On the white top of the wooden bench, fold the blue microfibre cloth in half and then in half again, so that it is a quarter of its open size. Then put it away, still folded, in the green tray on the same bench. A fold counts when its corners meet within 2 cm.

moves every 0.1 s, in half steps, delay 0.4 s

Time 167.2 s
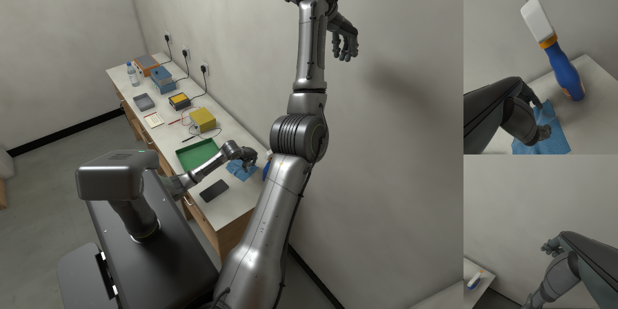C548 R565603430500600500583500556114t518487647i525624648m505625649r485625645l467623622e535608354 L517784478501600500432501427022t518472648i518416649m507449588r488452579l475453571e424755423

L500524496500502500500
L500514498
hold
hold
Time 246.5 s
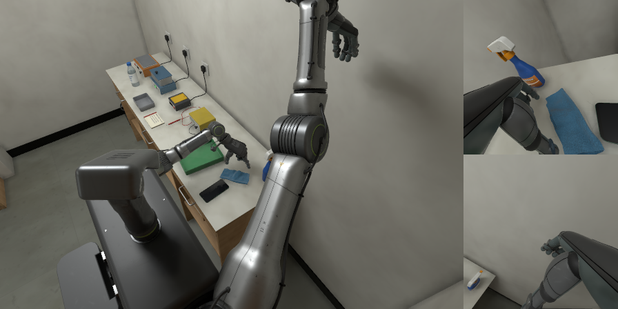C548 R565603430500600500583500556114t518487647i525624648m505625649r485625645l467623622e535608353 L501781481500600500404500527073t518506648i518382649m508448588r489452578l474453570e407738446

L509516491500492498500t500489500i500510500
L509518491500490498500t500497500i500503500
L509516491500492500500t501486499i501514499m500500498r500500498l501500498
L507510493500494500500t500500499i500501500m500500501r499500500l501500501
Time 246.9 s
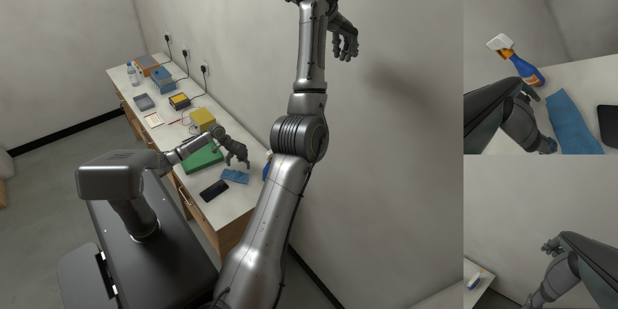C548 R565603430500600500583500556114t518487647i525624648m505625649r485625645l467623622e535608353 L502784481501600500403501524057t518496648i518394649m508448588r489452578l474453570e408740444

Lt500498500i500501500
Li499497500r500500501l500500501
hold
hold
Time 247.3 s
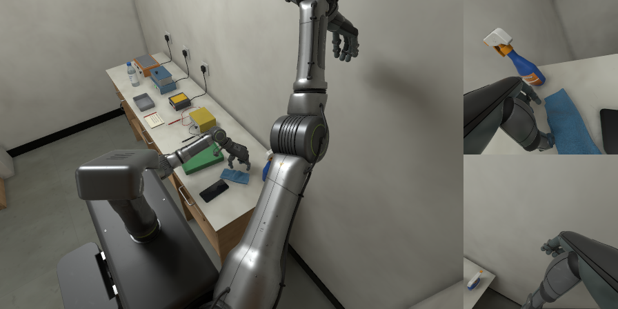C548 R565603430500600500583500556114t518487647i525624648m505625649r485625645l467623622e535608353 L504787480501600500402501519039t518484648i518406649m508448587r489452577l475453570e409742442

hold
L499510496
L497520496
L497528494
L497524492
L499520492
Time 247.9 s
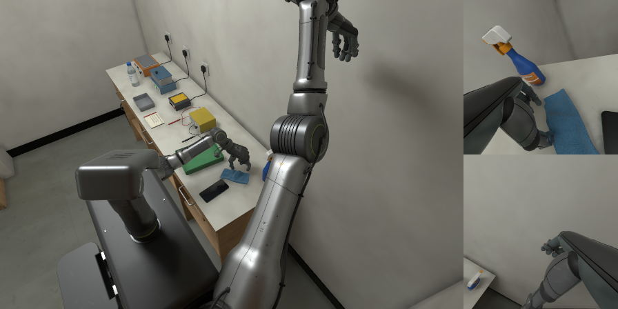C548 R565603430500600500583500556114t518487647i525624648m505625649r485625645l467623622e535608353 L504788479501600499402501518042t518486648i518404649m508448589r488452578l475453571e409743442

L499514494502500500500
L499508496
hold
hold
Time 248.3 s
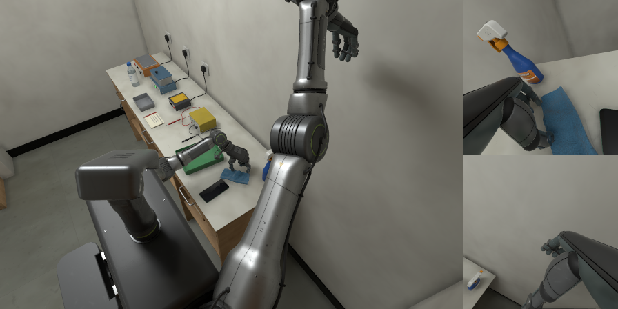C548 R565603430500600500583500556114t518487647i525624648m505625649r485625645l467623622e535608353 L504792479501600499402501518042t518486648i518404649m508448589r488452578l475453571e409744440

hold
hold
Li500499500
Lt500503500i500496500
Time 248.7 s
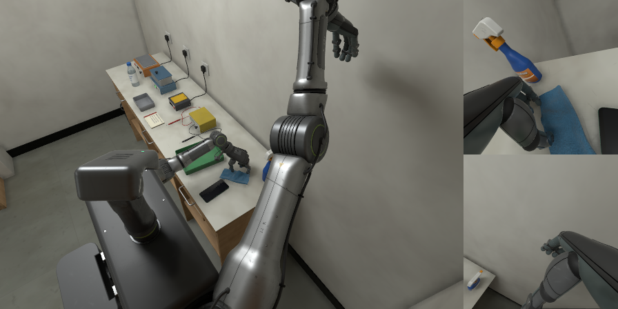C548 R565603430500600500583500556114t518487647i525624648m505625649r485625645l467623622e535608353 L504793478500600500402500518042t518486648i518404649m508448589r488452578l475453571e410744439

Lt500507500i500492500
Lt501512500i501487500
Lt501515500i501486500
Lt501514499i501488499
Lt500511499i500491499
L499502496t500502500i499500500
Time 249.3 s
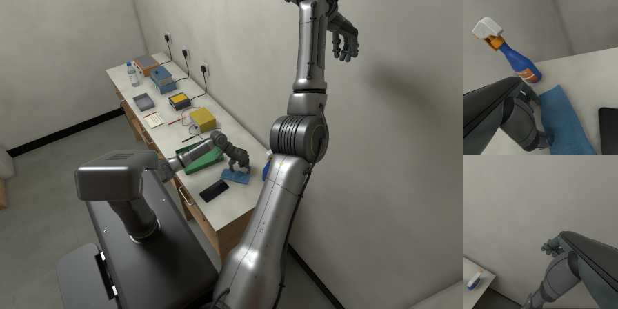C548 R565603430500600500583500556114t518487647i525624648m505625649r485625645l467623622e535608353 L504793479500600500402500518046t518488648i518398649m508448589r488452578l475453571e410744439

Lt500489501i500510502m500500498r500500499l500500499
Lt500480501i500519502m500500496r500500496l500500497
Lt500497500i500501500m499500500r500500501l500500501
Lt500498500i500499499r500500501
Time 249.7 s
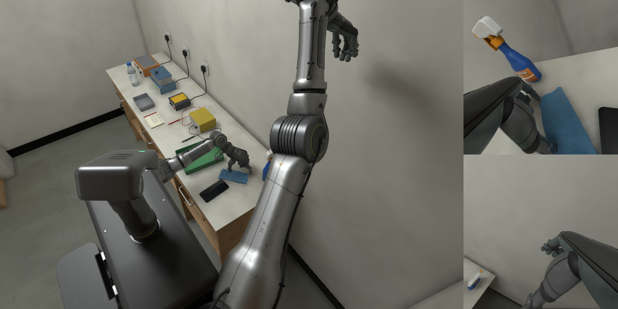C548 R565603430500600500583500556114t518487647i525624648m505625649r485625645l467623622e535608353 L504793479500600500402500518068t518502647i518385648m508448589r488452578l475453571e410745439

Lt501491500i501506500m500500499r499500500l501500500
Lt501486500i501515500m501500496r500500496l501499497
Lt501489500i501510500
Lt500493499i500506499m500500496r500500497l501499497
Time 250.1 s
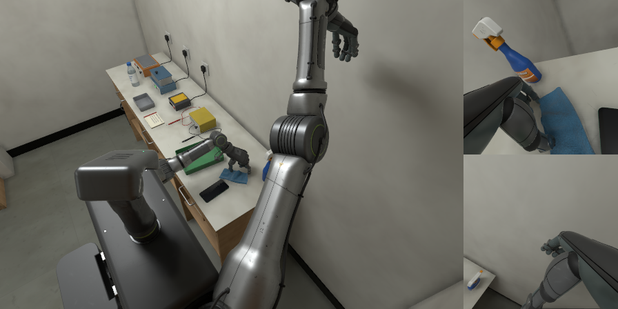C548 R565603430500600500583500556114t518487647i525624648m505625649r485625645l467623622e535608353 L504793478501600500402501518053t518492648i518395650m507448587r489452577l474454570e410745439

Lt500494499i499504499m500500496r500500497l501500497
Lt500495500i499503500m500500496r500500497l500500497
Lr500499498l500499498
Lm500500501
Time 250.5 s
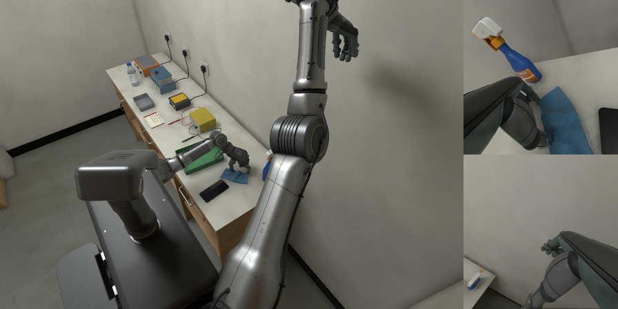C548 R565603430500600500583500556114t518487647i525624648m505625649r485625645l467623622e535608353 L504793478501600500402500518040t518484648i519404650m508448584r488452575l475453568e410745439

Lm500500503r500499501l500500501
Lr500500503l500501502
Lm500500503l500501503
L498502498m500500503r499500503
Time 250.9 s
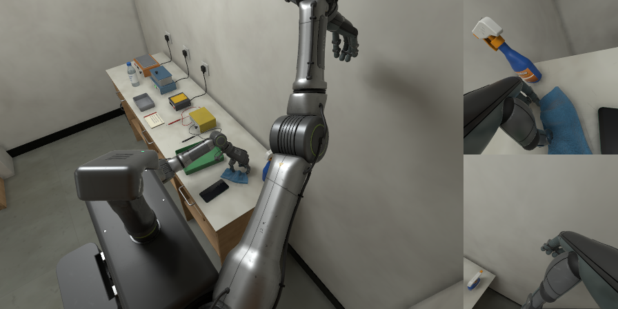C548 R565603430500600500583500556114t518487647i525624648m505625649r485625645l467623622e535608353 L504793478501600500402500518036t517481648i518406649m508448580r489452571l475452565e410745439

Ll501500502
L498500498m500500502r500500502
Lt500498500
Ll500501501
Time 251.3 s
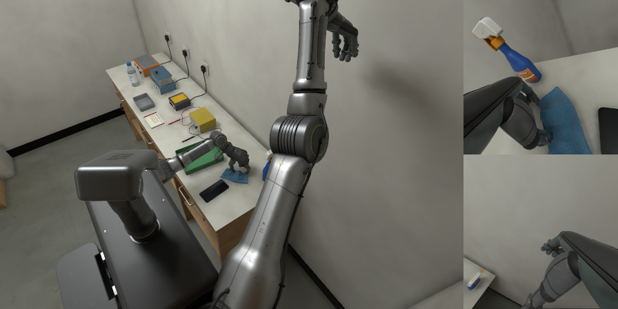C548 R565603430500600500583500556114t518487647i525624648m505625649r485625645l467623622e535608353 L504793478500600500402500518036t518481648i518406649m508448583r489451574l474453567e410745439

Lm500500501
hold
Lr500501501
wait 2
Li505485500
hold
Li506485500
Li505488499
Li503493500
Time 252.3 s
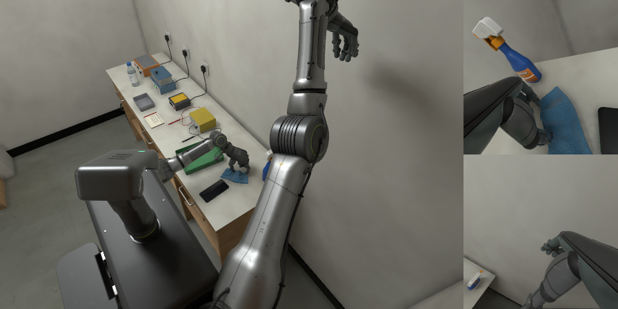C548 R565603430500600500583500556114t518487647i525624648m505625649r485625645l467623622e535608353 L504793479500600500402500518035t518480648i518407649m508448587r489452577l475454569e409744439

Li501497500
hold
Li499501500
L500500496
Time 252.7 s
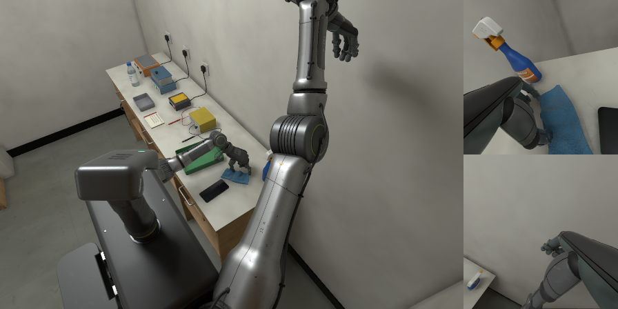C548 R565603430500600500583500556114t518487647i525624648m505625649r485625645l467623622e535608353 L504793479500600500402500518045t518480648i525386649m508448587r489452577l475454569e409744439

hold
hold
L498498498499500496500
L498498498497498492500
L496496498498498488500
L496496498498498488500
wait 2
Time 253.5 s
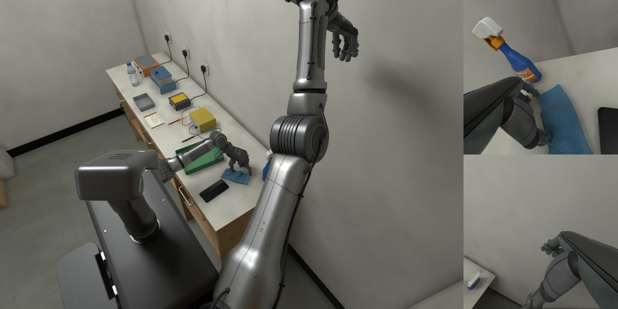C548 R565603430500600500583500556114t518487647i525624648m505625649r485625645l467623622e535608353 L504793478501600500402501518045t518480648i525386649m508448587r489452577l475454569e409744439

hold
hold
Li501511501
Li500511501
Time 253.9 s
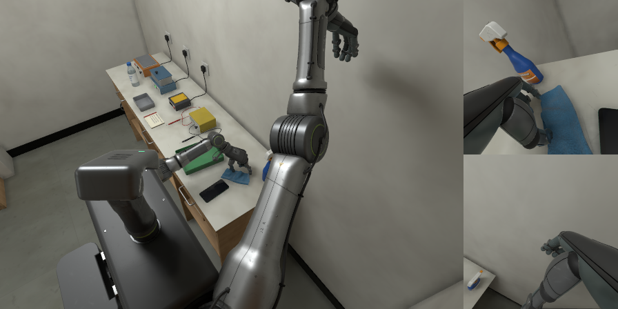C548 R565603430500600500583500556114t518487647i525624648m505625649r485625645l467623622e535608353 L504792478506600499402507517045t517480648i525386649m508448587r489452577l475454569e406744439

Li500509501
Li500506500
Li500504499
Li500503499
Li500503499
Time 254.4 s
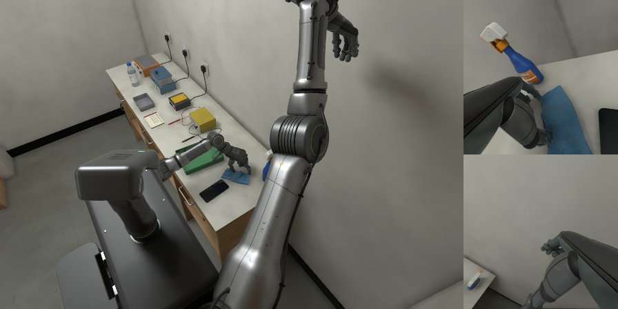C548 R565603430500600500583500556114t518487647i525624648m505625649r485625645l467623622e535608353 L504792478507600499402507517040t517480648i525396650m508448587r489452577l475454569e406744439

hold
hold
hold
L500502498501498504500
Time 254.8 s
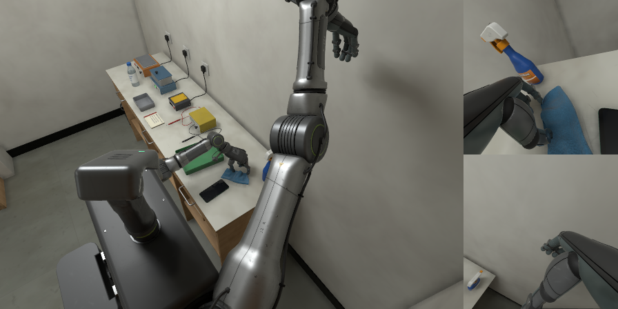C548 R565603430500600500583500556114t518487647i525624648m505625649r485625645l467623622e535608353 L504792478507600499402507517038t517480648i525401650m508448587r489452577l475454569e406744439

L502504498503498508500
L504504497502498512500
L502504496502498514500
hold
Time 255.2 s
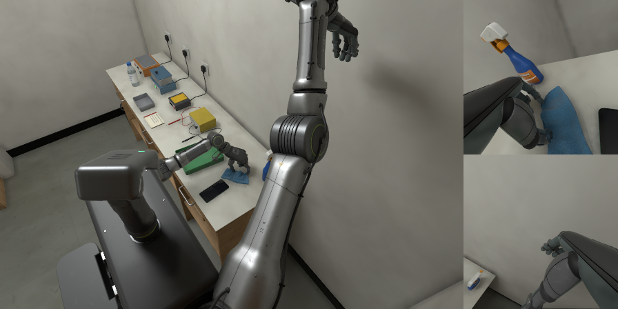C548 R565603430500600500583500556114t518487647i525624648m505625649r485625645l467623622e535608353 L504792479506600499402506517036t517480648i525402649m508448587r489452577l475454569e406744439

L500502496
hold
hold
Li500499500
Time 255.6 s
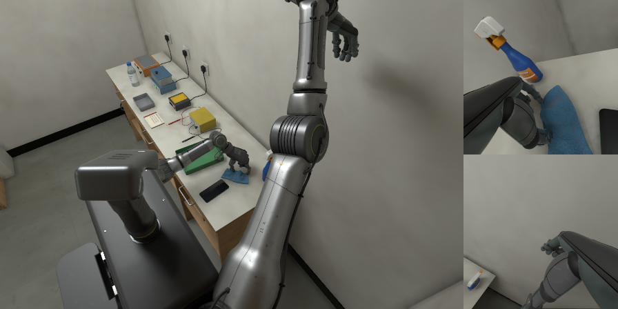C548 R566603430500600500583500556114t518487647i525624648m505625649r485625645l467623622e535608353 L504793479499600500401499516036t517480648i525403649m508448587r489452577l475454569e410745439

hold
Li500489500
Li499491500
Li498489500
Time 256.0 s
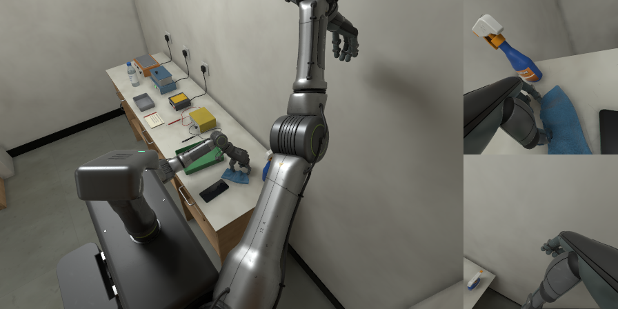C548 R565603430500600500583500556114t518487647i525624648m505625649r485625645l467623622e535608353 L504793479499600500401499516036t517479648i525403649m508448587r489452577l475454569e410745439

Li498492500
Li499494500
hold
Li502500501
Li504503502
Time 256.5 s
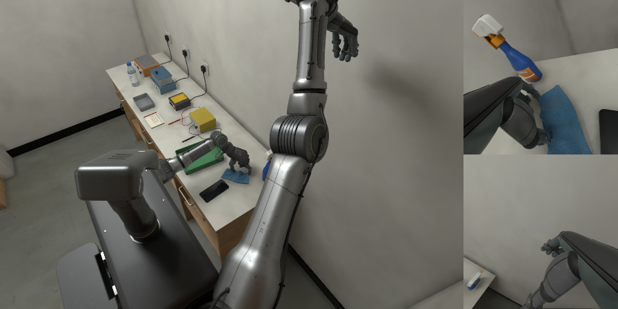C548 R565603430500600500583500556114t518487647i525624648m505625649r485625645l467623622e535608353 L504793478499600500401499516041t517479648i523392649m508448587r489452577l475454569e410745439

L498500498i505505502
Li504503502
Li502499501
Li500493499
Li497485496
Li494485496
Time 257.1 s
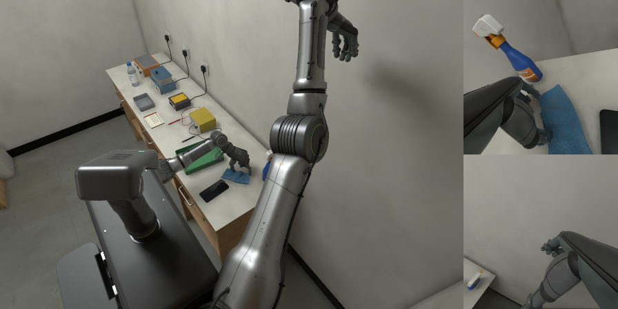C548 R565603430500600500583500556114t518487647i525624648m505625649r485625645l467623622e535608353 L504793479499600500401499516042t518479648i527391651m508448587r489452577l475454569e410745439

Li494485495
Li499498499
L500496498i503504501
L500490498i503507503
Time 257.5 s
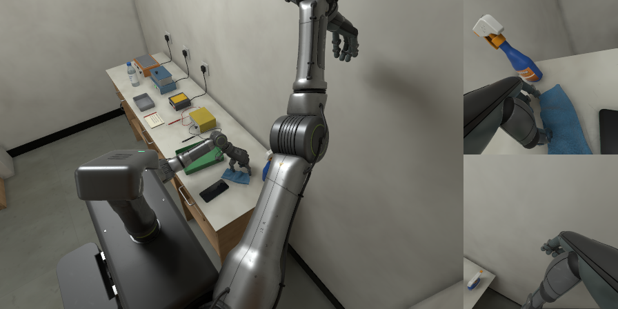C548 R565603430500600500583500556114t518487647i525624648m505625649r485625645l467623622e535608353 L504793479499600500401499516046t517479648i526381649m508448587r489452577l475454569e410745439

L500478498
L499466496
L499456496
L499452496
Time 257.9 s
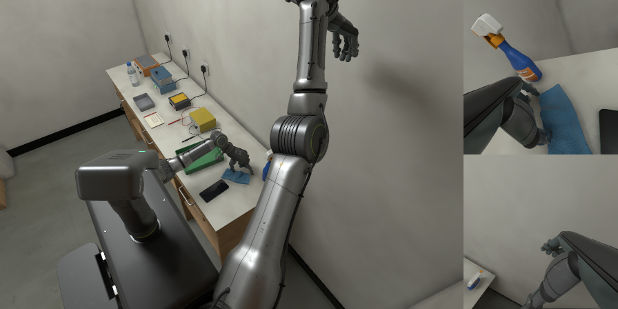C548 R565603430500600500583500556114t518487647i525624648m505625649r485625645l467623622e535608353 L504793479498600500401498516049t517479648i524377648m508448587r489452577l475454569e410745439

L500464498i500499500
L500478498
Li500499499
Li500497499
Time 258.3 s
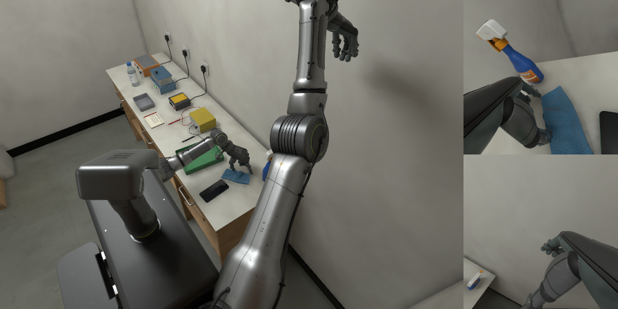C548 R565603430500600500583500556114t518487647i525624648m505625649r485625645l467623622e535608353 L504788478499600500401499516047t518479648i525379649m508448587r489452577l475454569e409743441

Li500495498
Li501493498
L500496498500494504500t500502500i493504500m500500502r500500501l500500502
L504494499501484508500i493508500
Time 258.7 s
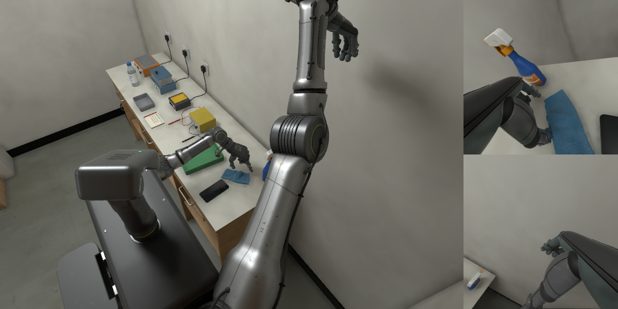C548 R565603430500600500583500556114t518487647i525624648m505625649r485625645l467623622e535608353 L504785479499600500401499516047t518479648i524381650m508448587r489452577l475454569e409742442

L506492501500474512500i494511500
L508490501500468516500i499506499
L508490501500464518500i500503498
L508490501500464518500i500504499
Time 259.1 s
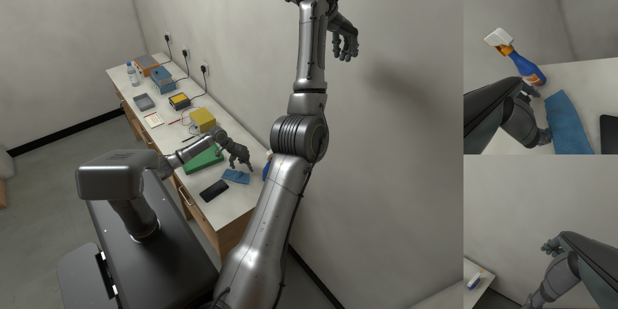C548 R565603430500600500583500556114t518487647i525624648m505625649r485625645l467623622e535608353 L504785479497600500401497513045t518480648i519386651m508448588r489452578l474454571e410742442

L508490501502464518500i500507500
L510490503502464518500i500509500
L508492503502468514500i500510500
L504494500t500501500i500499500
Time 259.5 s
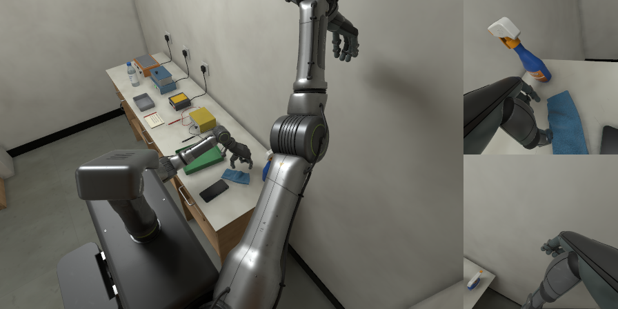C548 R566603430500600500583500556114t518487647i525624648m505625649r485625645l467623622e535608353 L505784479488599498401488495043t518481648i518393649m508448588r489452578l474454571e414744441

Lt501491499i501507500m500500498r500500499l501500499
Lt500501500i500502500m499500500r500500501l501500500
Lt500501500
Lt500502500i500502499m500500501r500500501
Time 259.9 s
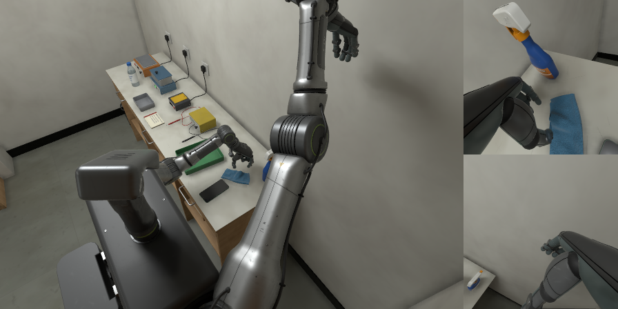C548 R566603430500600500583500556114t518487647i525624648m505625649r485625645l467623622e535608353 L506783480481598495405480477038t518481648i518402650m508448588r489452578l474454571e419744440

Lt501492500i505500499
Lt502488500
Li505499500
Lt501495500i503500500
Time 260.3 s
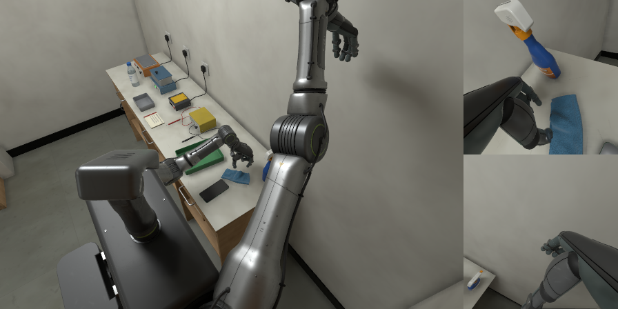C548 R565603430500600500583500556114t518487647i525624648m505625649r485625645l467623622e535608353 L506783480480598495405480476035t518480648i518405649m507448588r489452579l475454571e419744440

hold
hold
hold
hold
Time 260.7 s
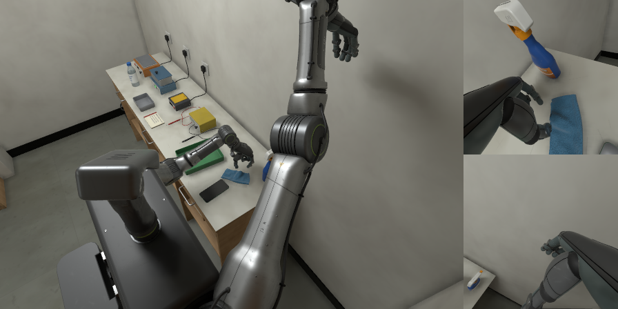C548 R565603430500600500583500556114t518487647i525624648m505625649r485625645l467623622e535608353 L506783480480598495405480476024t520469648i524405649m507448588r489452579l475454571e419745440

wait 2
L490506501489504489500
L479516505481510477500
L470524510472512468500
L468526512470512464500
L474530511472510466500
L483530506478508469500
L492530501
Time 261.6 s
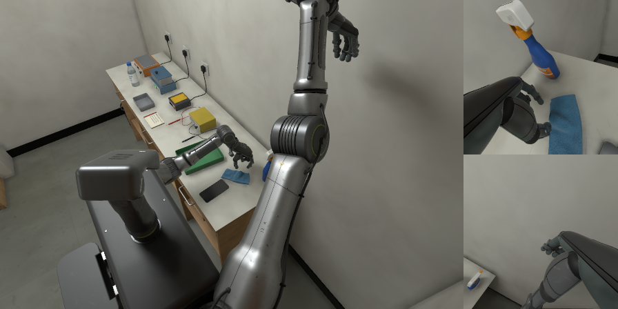C548 R566603430500600500583500556114t518487647i525624648m505625649r485625645l467623622e535608353 L505784480486599490403484480023t520468648i525406649m507448588r489452579l475454571e413743442

L496526500
L498520498
L499512496500502498500
L499506496500510498500
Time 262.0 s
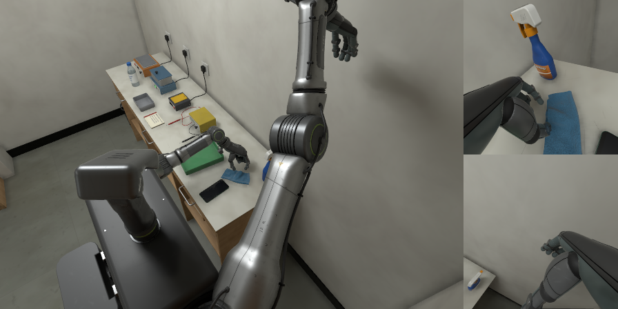C548 R565603430500600500583500556114t518487647i525624648m505625649r485625645l467623622e535608353 L502790481502597476401499488023t520468648i525406649m507448588r489452579l475454571e406741443

L501502494500518500500
L501502492500526500500
L503502490500530500500
L501502490500530500500
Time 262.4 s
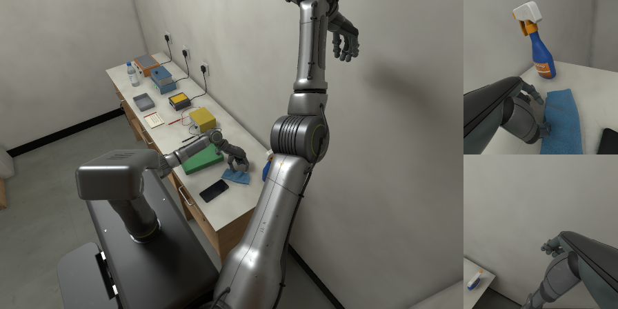C548 R566603430500600500583500556114t518487647i525624648m505625649r485625645l467623622e535608353 L502793481505597475401502489023t520468648i525406649m507448588r489452579l475454571e406741443

L501500490500526500500
L501500492500518500500
hold
hold
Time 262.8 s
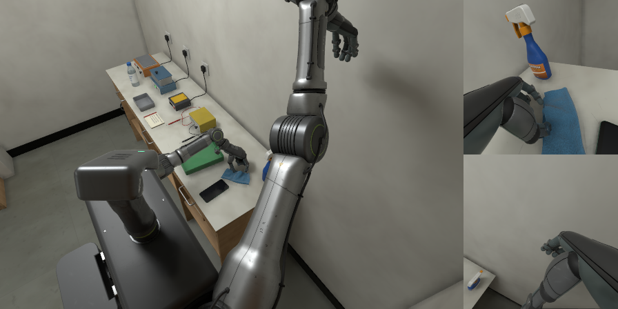C548 R565603430500600500583500556114t518487647i525624648m505625649r485625645l467623622e535608353 L502793481502597474400502502023t520468648i525406649m507448588r489452579l475454571e411740445

hold
hold
L500502496501500504500
L500502496501498510500
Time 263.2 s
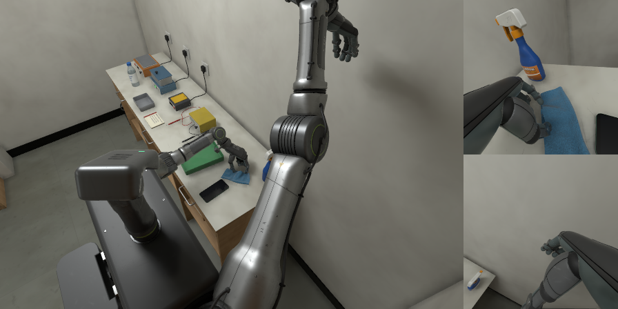C548 R565603430500600500583500556114t518487647i525624648m505625649r485625645l467623622e535608353 L502793480499597474401502512023t520468648i525406649m507448588r489452579l475454571e413739446

L502504496502498514500
L502504496502498516500
hold
Li500499501
hold
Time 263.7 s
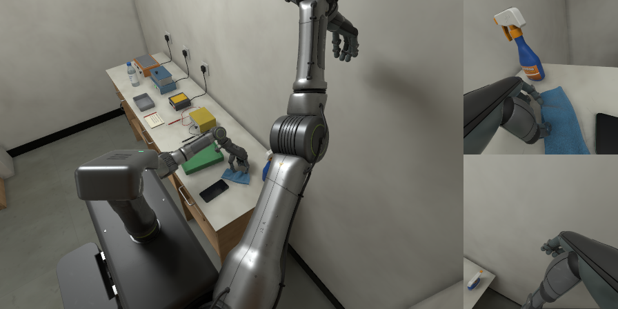C548 R565603430500600500583500556114t518487647i525624648m505625649r485625645l467623622e535608353 L502793480496597474401499512023t520468648i525406649m507448588r489452579l475454571e415739446

hold
hold
hold
Lt497521500
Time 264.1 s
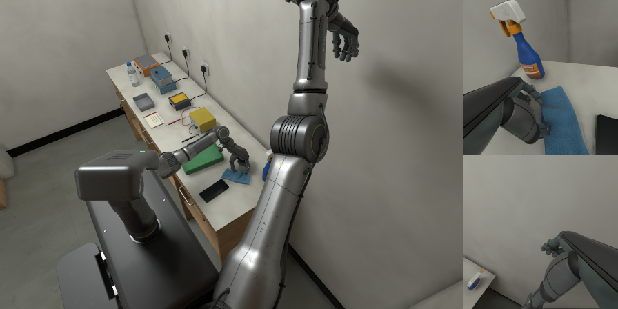C548 R566603430500600500583500556114t518487647i525624648m505625649r485625645l467623622e535608353 L502793480492596475401494511023t520468648i525406648m507448588r489452579l475454571e417739446

Lt496524500
hold
hold
hold
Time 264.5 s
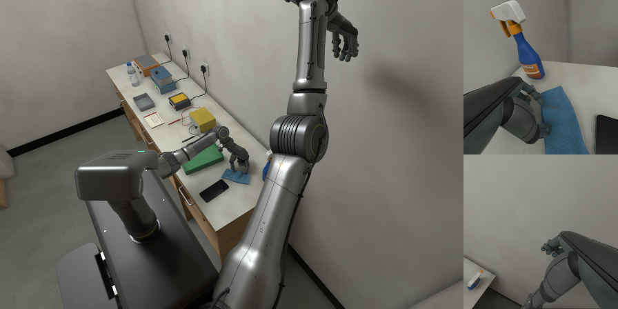C548 R565603430500600500583500556114t518487647i525624648m505625649r485625645l467623622e535608353 L502793480492596475401494511027t519472648i525407649m507448588r489452579l475454571e417739446

hold
hold
hold
hold
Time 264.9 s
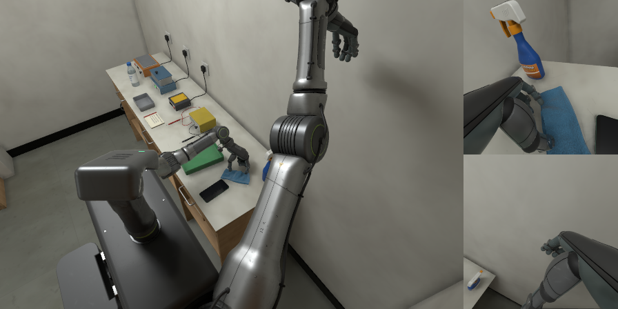C548 R565603430500600500583500556114t518487647i525624648m505625649r485625645l467623622e535608353 L502793480492596475401494511047t516492648i525407649m507448588r489452579l475454571e417739446

L498500498502500512500
L500496496503500521500
L502496496503500521500
hold
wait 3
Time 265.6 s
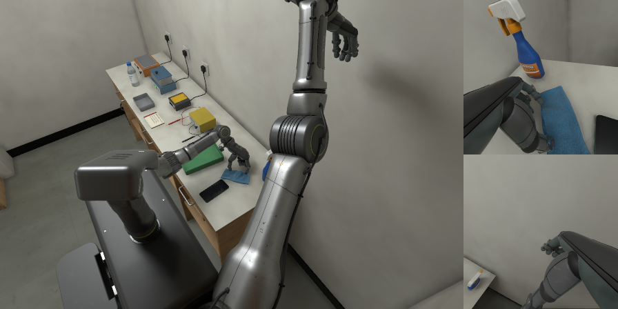C548 R565603430500600500583500556114t518487647i525624648m505625649r485625645l467623622e535608353 L502792480487596475401489511047t516492648i525406649m507448588r489452579l475454571e418739446

hold
Lt503481500
hold
hold
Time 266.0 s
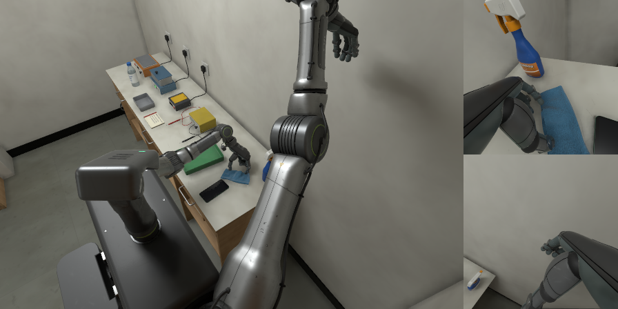C548 R565603430500600500583500556114t518487647i525624648m505625649r485625645l467623622e535608353 L502792480483596476402486511047t516492648i525406649m507448588r489452579l475454571e421739446

Lt501494500
hold
hold
hold
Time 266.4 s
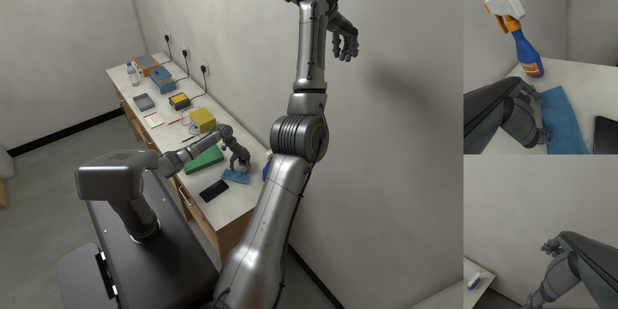C548 R565603430500600500583500556114t518487647i525624648m505625649r485625645l467623622e535608353 L502792480483596476402486511030t519475648i525406649m507448588r489452579l475454571e421739446

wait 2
L494506497499500494500
L492508497498500486500
L492510497498500482500
L492508497498500484500
L494506497
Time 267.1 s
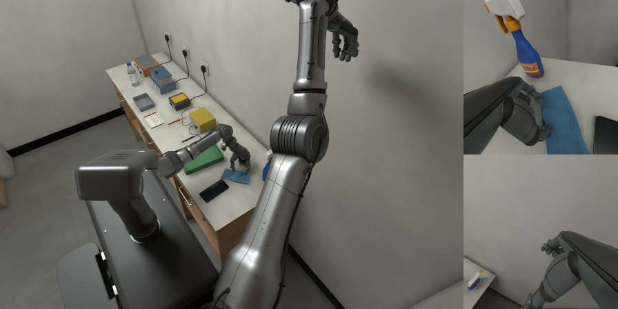C548 R565603430500600500583500556114t518487647i525624648m505625649r485625645l467623622e535608353 L503792480484596476402486511028t519473648i525406649m507448588r489452579l475454571e421739446

hold
hold
hold
hold
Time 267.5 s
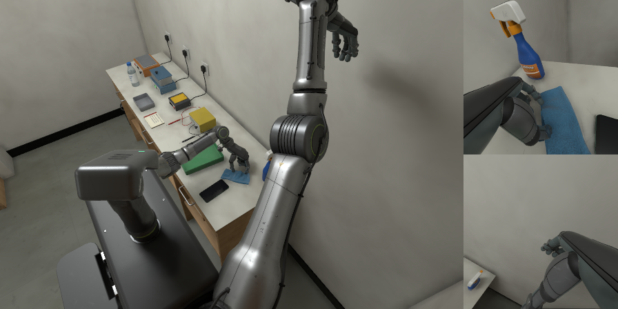C548 R565603430500600500583500556114t518487647i525624648m505625649r485625645l467623622e535608353 L502793480493597475401496511028t519473648i525406649m507448588r489452579l475454571e416739446

hold
Lt497522500
hold
hold
hold
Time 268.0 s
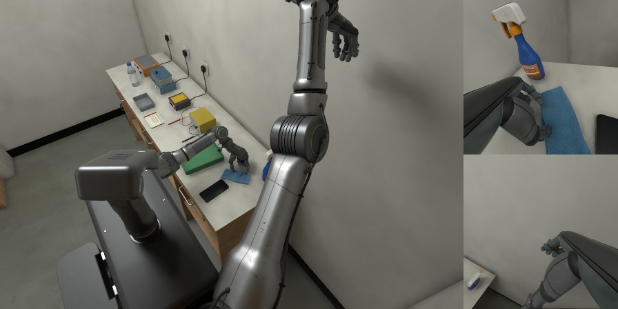C548 R565603430500600500583500556114t518487647i525624648m505625649r485625645l467623622e535608353 L502793480494596474401497511028t519473648i525406649m507448588r489452579l475454571e416739446

hold
hold
hold
hold
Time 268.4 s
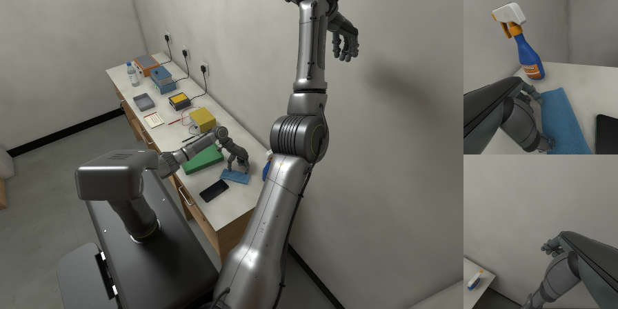C548 R565603430500600500583500556114t518487647i525624648m505625649r485625645l467623622e535608353 L502793480494596474401497511049t516494648i525406649m507448588r489452579l475454571e416739446

hold
L496498498
L497492496
L499484496
L499472496
L498458498
L498452498
L498462498
